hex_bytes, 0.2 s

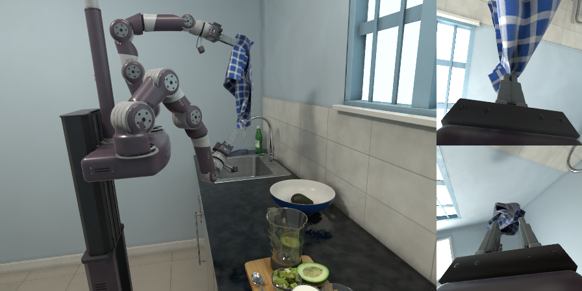R 56 249 1204, 52 -59 62, -31 55 78, 41. L 77 -163 1303, 89 38 25, -26 -2 97, 4. Camera 1513, -1 24 97, 100 6 0

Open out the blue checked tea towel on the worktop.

7E97FE8C07F9806800994800800800800800800F1D
